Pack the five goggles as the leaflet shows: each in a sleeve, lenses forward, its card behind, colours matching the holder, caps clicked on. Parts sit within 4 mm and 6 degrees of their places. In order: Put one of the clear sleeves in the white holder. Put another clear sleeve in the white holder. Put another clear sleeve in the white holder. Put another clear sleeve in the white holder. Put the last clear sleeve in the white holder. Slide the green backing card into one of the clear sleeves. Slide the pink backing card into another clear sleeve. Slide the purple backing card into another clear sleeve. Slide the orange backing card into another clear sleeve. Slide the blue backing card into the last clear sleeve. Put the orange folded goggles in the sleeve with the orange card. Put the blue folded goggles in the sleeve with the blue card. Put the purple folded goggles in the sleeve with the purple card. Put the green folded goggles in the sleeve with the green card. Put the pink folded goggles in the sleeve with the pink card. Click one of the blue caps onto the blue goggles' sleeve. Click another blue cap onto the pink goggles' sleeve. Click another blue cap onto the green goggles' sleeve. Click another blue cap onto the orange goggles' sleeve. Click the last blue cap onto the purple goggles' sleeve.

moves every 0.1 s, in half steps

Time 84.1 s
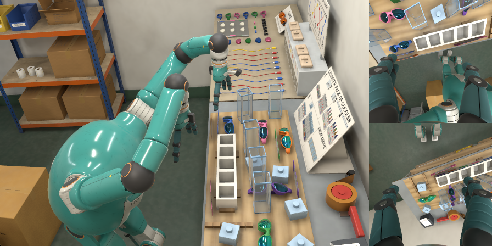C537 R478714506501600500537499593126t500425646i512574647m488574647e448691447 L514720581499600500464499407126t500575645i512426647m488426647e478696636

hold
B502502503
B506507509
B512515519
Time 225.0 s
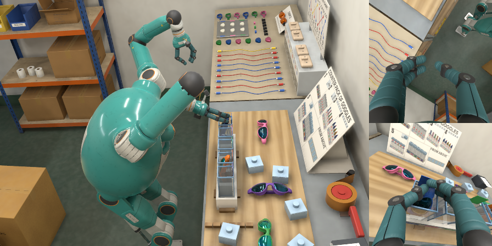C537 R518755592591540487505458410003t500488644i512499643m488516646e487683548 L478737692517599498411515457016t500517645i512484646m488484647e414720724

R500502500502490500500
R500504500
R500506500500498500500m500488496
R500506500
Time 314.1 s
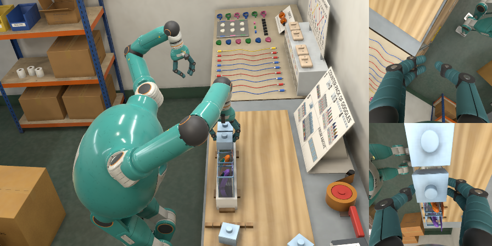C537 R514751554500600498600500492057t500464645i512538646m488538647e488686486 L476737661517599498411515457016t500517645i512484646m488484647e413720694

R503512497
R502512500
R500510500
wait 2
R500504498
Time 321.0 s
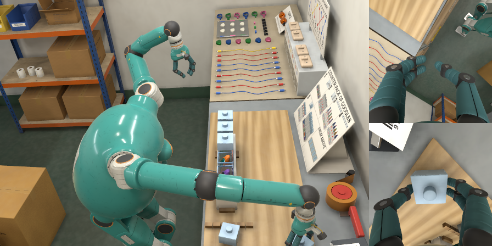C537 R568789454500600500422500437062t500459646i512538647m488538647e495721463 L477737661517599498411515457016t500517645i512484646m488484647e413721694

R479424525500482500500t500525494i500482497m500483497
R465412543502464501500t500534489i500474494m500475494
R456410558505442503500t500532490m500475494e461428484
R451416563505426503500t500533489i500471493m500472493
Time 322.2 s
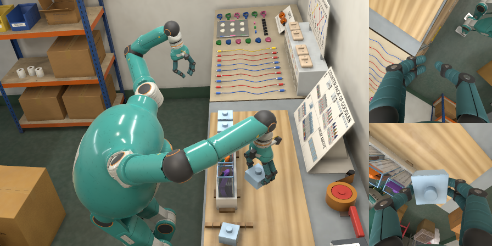C537 R537743496494600507565509424057t500463645i512537647m488537647e476692456 L476737661517599498411515457016t500517645i512484646m488484647e413720694

R437462581510416498500
R435470583510418498500e494484510
R436476585510424498500e497484515
R438484584510434498500e504488516
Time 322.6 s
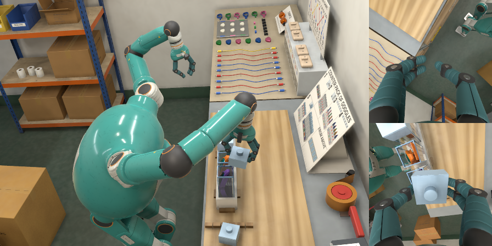C537 R523737514492599509596510474057t500463645i512537647m488537647e475689457 L476737661517599498411515457016t500517645i512484646m488484647e413721694

R444496577508452498500e506492515
R453508562506472499500e506492515
R468522540
R483524523
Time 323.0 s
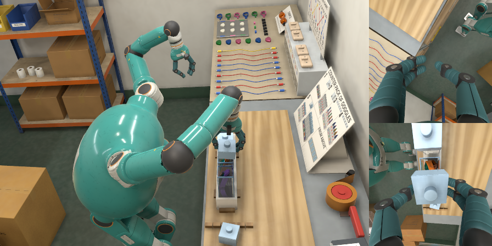C537 R514739526492599511599509493057t500463645i512537647m488537647e476688460 L476737661517599498411515457016t500517645i512484646m488484647e413721694

R494518508500500502500
hold
hold
hold
hold
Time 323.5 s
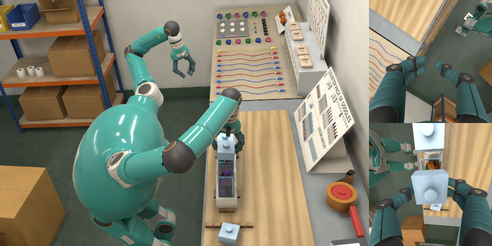C537 R514741527491599511599510493057t500463645i512537647m488537647e476688460 L476737661517599498411515457016t500517645i512484646m488484647e413721694

R503506520500500498500
R504514536497500497500
R503526530498500499500
R501534514502498501500
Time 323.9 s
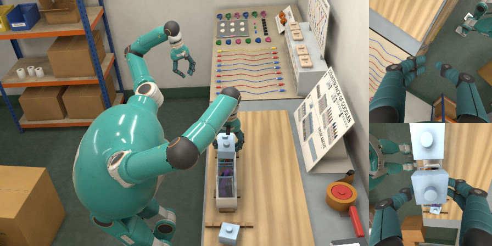C537 R514745532492599510599509493057t500463645i512537647m488537647e479688464 L477737662517599498411515457016t500517645i512484646m488484647e413721694

R502534501505500503500
R501528498505500503500
R500518498
R498510500
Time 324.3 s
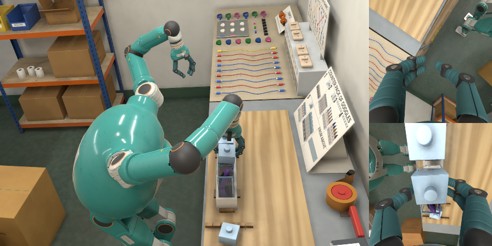C537 R514750532490599512599511494057t500463645i512537647m488537647e481691462 L477737661517599498411515457016t500517645i512484646m488484647e413721694

R497504505
R494502508e497490507
R494500508497500497500e496486511
R495500505492500494500
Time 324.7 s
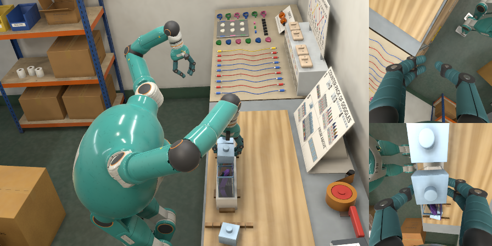C537 R513750534492599511599509494057t500463645i512537647m488537647e480690464 L477737661517599498411515457016t500517645i512484646m488484647e413720694

R495504505488500491500
R495506505485502487500
R495506505487502489500t500530492m500474494
R497508505489500490500
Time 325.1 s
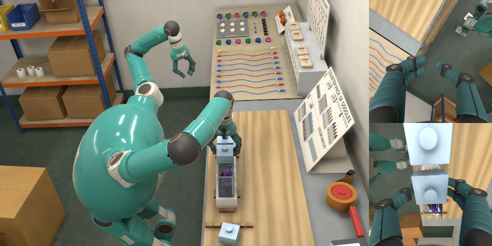C537 R513752535500600501600500492057t500463645i512537647m488537647e480687467 L476737661517599498411515457016t500517645i512484646m488484647e413721694

R500510500492500494500
R501510498
R501512498
R501514498
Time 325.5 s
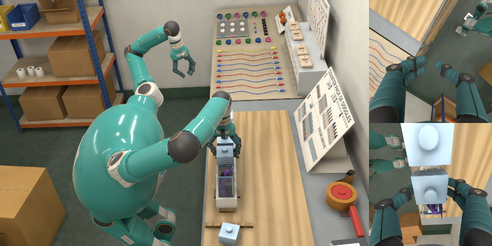C537 R513753535502600499600498492057t500463645i512537647m488537647e480686468 L476737661517598498411515457016t500517645i512484646m488484647e413721694

R501514498
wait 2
R501506498
R501498498
R501492498
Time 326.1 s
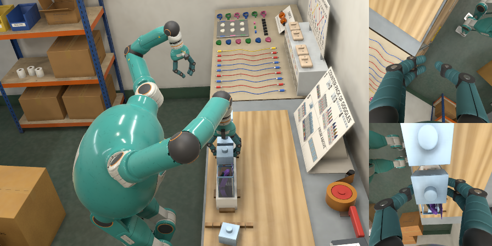C537 R513753534501600498600499492057t500463645i512537647m488537647e481686468 L477737661517599498411515457016t500517645i512484646m488484647e413721694

R502488500
R500490500
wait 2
R500498500
hold
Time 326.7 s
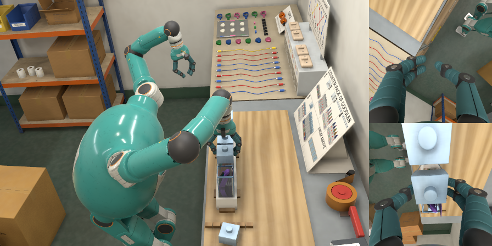C537 R513751534501600499600498492057t500463645i512537647m488537647e480686468 L477737661517599498411515457016t500517645i512484646m488484647e413721694

hold
R500504500
R500510500501500498500
R500510498
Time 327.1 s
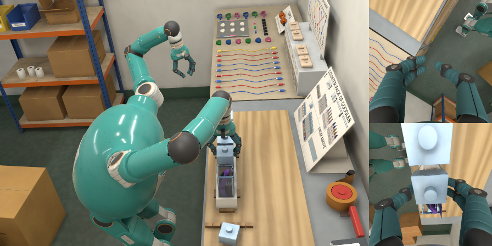C537 R513752534502600499600498492057t500462645i512537647m488536647e480686468 L477737661517599498411515457016t500517645i512484646m488484647e413721694

R500506498t500523495i500480496m500480496
Rt500508499i500493499m500493499
Rt500499500i500501500m500501500
Rt500498500i500502500m500502500
Rt500497500i500503500m500503500
Rt500497500i500504500m500504500
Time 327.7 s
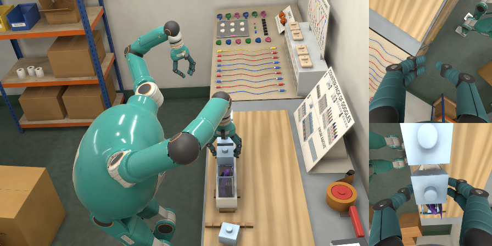C537 R513753534502600499600497492064t500459645i512540647m488539647e480687468 L477737661517599498411515457016t500517645i512484646m488484647e413721694

Rt500491500i500509500m500509500
Rt500493500
Ri500505500m500505500
hold
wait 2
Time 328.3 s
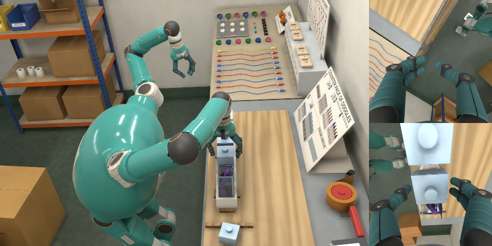C537 R513753534503600499600497492078t500452645i512547647m488547647e480687468 L476737661517599498411515457016t500517645i512484646m488484647e413721694

R500496500
R500478498
R500462490t500498500i500502500m500502500
R500464455500502500500e471494466
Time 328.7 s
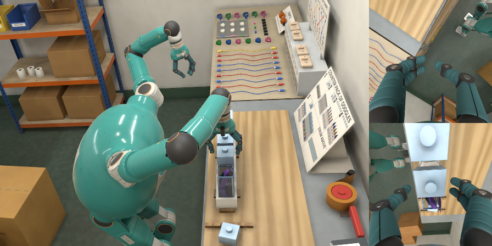C537 R513748532503600499600497492080t500451645i512548647m488548647e479686467 L477737661517599498411515457016t500517645i512484646m488484647e413721694

R497478418500504500500t500497500i500503500m500503500e457504438
R496500394500508502500e451518421
R496520386500512502500
R496540388500514502500
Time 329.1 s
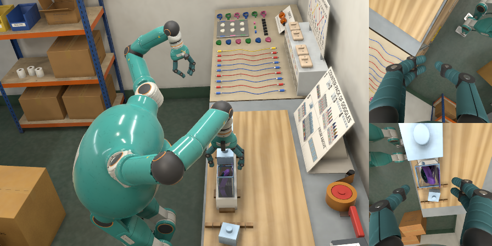C537 R512749509502600500599498485084t500449645i512550647m488550647e469689451 L476737661517598498411515457016t500517645i512484646m488484647e413721694

R496558394500516502500
R496570402499516502500
R497574406499514502500
R496574413498512500500e457538457
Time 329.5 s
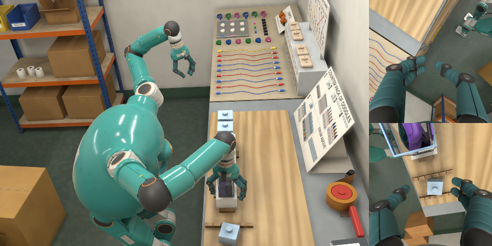C537 R511764488500600500597500474085t500449645i512550647m488550647e459700437 L477737661517599498411515457016t500517645i512484646m488484647e413721694

R496570423500512500500e461532466
R497562435500510500500
R498552447500506500500
R499540461
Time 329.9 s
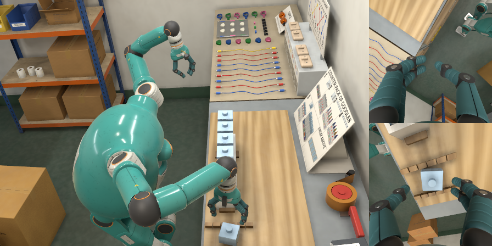C537 R510777475500600500595500468085t500449645i512550647m488550647e452707431 L476737661517598498411515457016t500517645i512484646m488484647e413721694

R500528473498502500500
R499512488
hold
hold
hold
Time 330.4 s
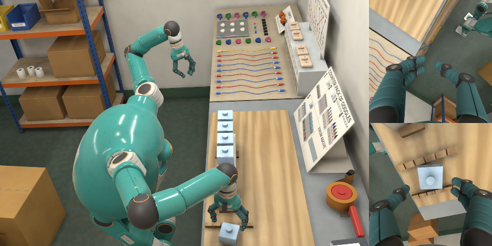C537 R510779472500600499595500468085t500449645i512550647m488550647e450708430 L476737661517599498411515457016t500517645i512484646m488484647e413721694

hold
R500526502
R500552502
R500554500
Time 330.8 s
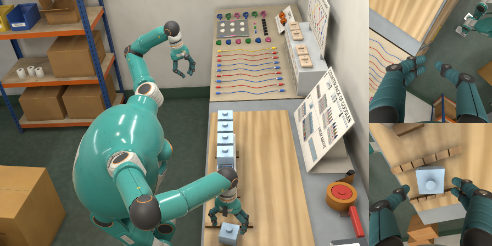C537 R510786473500600499595500468085t500449645i512550647m488550647e452709430 L476737661517599498411515457016t500517645i512484646m488484647e413721694

R500544500t500506500i500496500m500496500
R500530500t500514500i500488500m500489500
R500518500m500489500
R500508500t500508500i500488500m500488500
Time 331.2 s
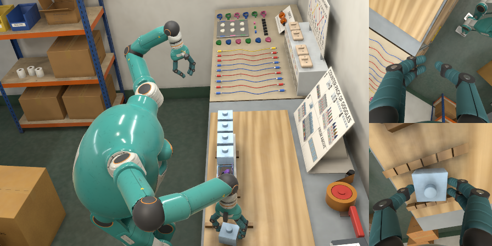C537 R510792473500600499595500468063t500461645i512540647m488541647e454711430 L476737661517599498411515457016t500517645i512484646m488484647e413721694

R500498500i500495500m500495500
R500476500t500499500i500499500m500500499
R500450502t500513498i500492499m500492499e485484499
R500420508502498500500t500526494i500482497m500482497e484476504
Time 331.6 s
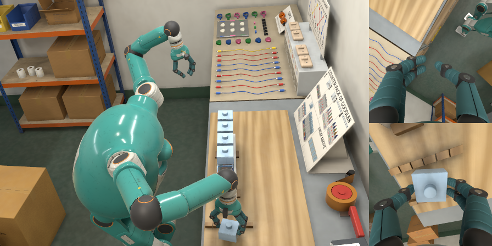C537 R510785473500600500595500468059t500462645i512538647m488538646e452710430 L477737661517599498411515457016t500517645i512484646m488484647e413721694

R502398516502496501500t500534489i500475494m500475494
R502386526503492503500t500532490i500474494
R503386538506484507500t500533489i500472493m500472494
R505388554510480508500
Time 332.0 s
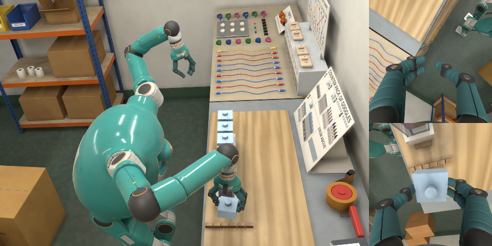C537 R510760480497600503597503476057t500464645i512538647m488538646e452704432 L476737661517599498411515457016t500517645i512484646m488484647e413721694

R505396567510480508500e533456537
R506414579508480506500
R506434585508482506500
R505456581507488504500
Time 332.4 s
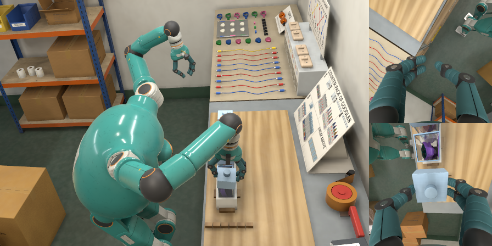C537 R511743497492599509599509490057t500464645i512538647m488538646e461695441 L476737661517599498411515457016t500517645i512484646m488484647e413721694

R504476571505492503500
R503488555
R502494536502500500500
R502498518e505490511
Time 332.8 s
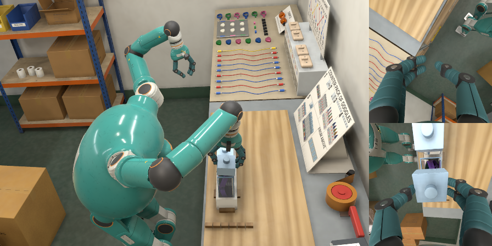C537 R512740508491599510599510493057t500464645i512538647m488538646e467692448 L477737661517599498411515457016t500517645i512484646m488484647e413721694

hold
R500500500
hold
hold
R500502516
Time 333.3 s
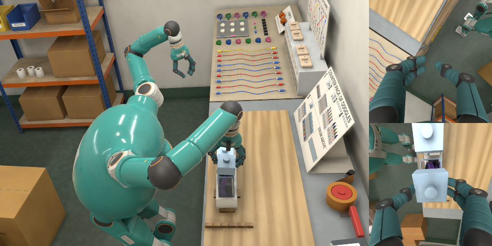C537 R512740508491599511599510492057t500464645i512538647m488538646e467691448 L477737661517599498411515457016t500517645i512484646m488484647e413721694

R501508533500500502500
R502522526503500503500
R503534512
R502534501504500501500
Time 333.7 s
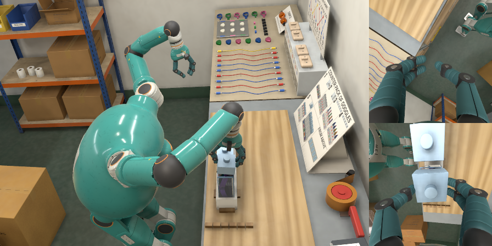C537 R513745513489599512599511493057t500464645i512538647m488538646e470691450 L477737661517599498411515457016t500517645i512484646m488484647e413721694

R501528498505500503500
R500518498
R499510502
R497504505
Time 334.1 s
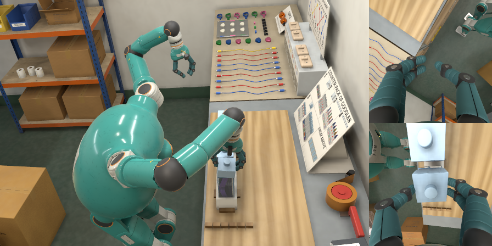C537 R513749513488598514599513493057t500464645i512538647m488538646e470693449 L477737661517599498411515457016t500517645i512484646m488484647e413721694

R494502508
R494500508497500497500
R496500507492500494500
R496504507488502491500
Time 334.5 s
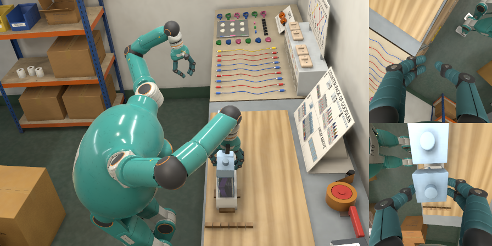C537 R512749514491599510599509492057t500464645i512538647m488538646e470693450 L476737661517599498411515457016t500517645i512484646m488484647e413721694

R495506505485502489500e497480515
R495506505487500489500
R497506505489500488500
R498510500492500494500
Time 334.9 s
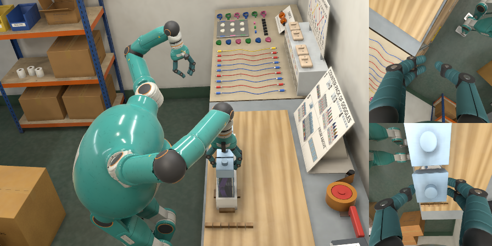C537 R511751515500600501600500491057t500464645i512538647m488538646e470689453 L476737661517599498411515457016t500517645i512484646m488484647e413721694

R501512498
R501512498
R501512498
hold
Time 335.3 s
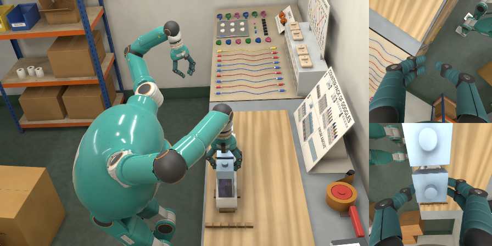C537 R511752515500600500600500491057t500464645i512537646m488538646e470689453 L476737661517598498411515457016t500517645i512484646m488484647e413721694

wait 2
R500504500
R500498500
R502492500
R500488500
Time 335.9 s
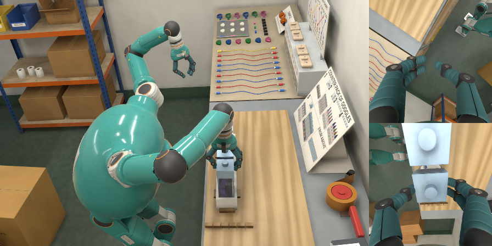C537 R511751515500600500600500491057t500464645i512538647m488538646e471689453 L477737661517599498411515457016t500517645i512484646m488484647e413721694

R500490500
R500494500
R500498500
hold
hold
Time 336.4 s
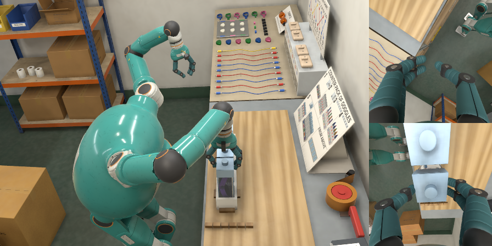C537 R511750515500600500600500491057t500464645i512538647m488538646e470689453 L477737661517599498411515457016t500517645i512484646m488484647e413721694

R500504500501500498500
R500508500
R500510500
R500508500t500525494i500479496m500480496
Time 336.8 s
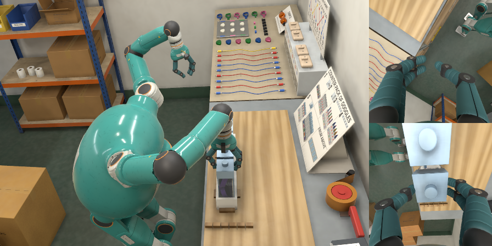C537 R511752515501600501600499491057t500464645i512538647m488538646e470690452 L476737661517599498411515457016t500517645i512484646m488484647e413721694

Rt500508498i500493499m500493499
Rt500499500i500501500m500501500
Rt500498500i500502500m500502500
Rt500498500i500503500m500503500
R500500500t500497500i500504500m500504500
Rt500489500i500509500m500509500
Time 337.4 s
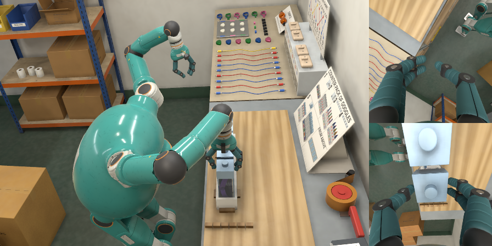C537 R511752515501600501600499491066t500459645i512542647m488542646e470690452 L476737661517599498411515457016t500517645i512484646m488484647e413721694

Rt500491500i500507500m500506500
Ri500504500m500504500
Rt500498500
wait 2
R500494500
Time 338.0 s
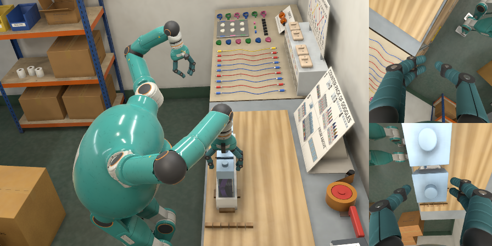C537 R511752515501600501600499491079t500451645i512547647m488547647e470690452 L476737661517599498411515457016t500517645i512484646m488484647e413721694

R496474499
R488450501t500497501i500504500m500504500
R462426503t500488501i500512500m500512500e482492492
R435412505t500496501i500503500m500503500e473488488
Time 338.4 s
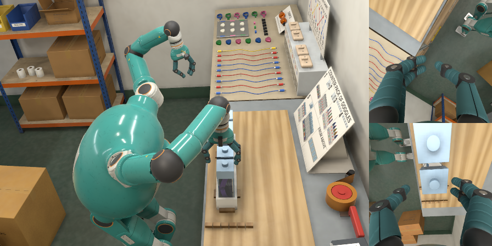C537 R507742515501600501600499491088t500447646i512552647m488552647e468688452 L477737661517599498411515457016t500517645i512484646m488484647e413721694

R423418504t500492500i500508500m500508500e473488488
R423432506t500487500i500513500m500513500e477490491
R437452504e482492494
R453466503t500492499e489496496
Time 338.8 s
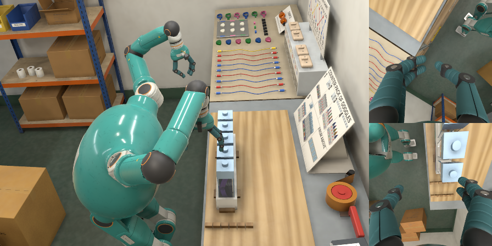C537 R492727516501600501600499491115t500433646i512565647m488565647e462686449 L476737661517599498411515457016t500517645i512484646m488484647e413721694

R476482502t500498499e498500499
hold
R500500500
hold
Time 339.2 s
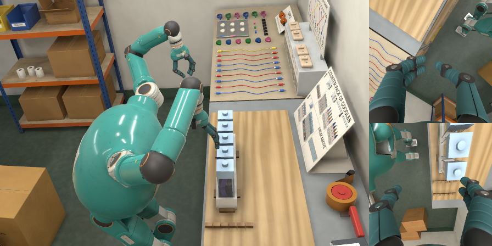C537 R489724516501600501600499491119t500431645i512567647m488567647e462686449 L477737661517599498411515457016t500517645i512484646m488484647e413721694

hold
hold
hold
hold
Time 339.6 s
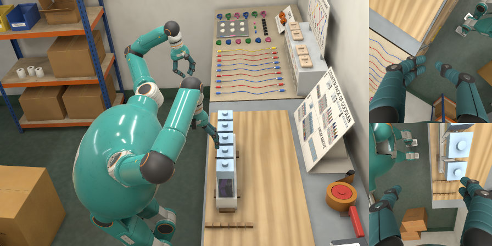C537 R489725516501600501600499491119t500431645i512567647m488567647e462686449 L476737661517599498411515457016t500517645i512484646m488484647e413721694

hold
hold
hold
hold
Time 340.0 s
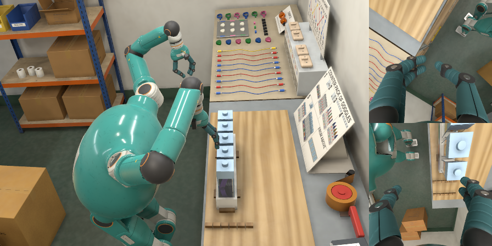C537 R489725516501600501600500491119t500431645i512567647m488567647e462686449 L477737661517599498411515457016t500517645i512484646m488484647e413721694

done
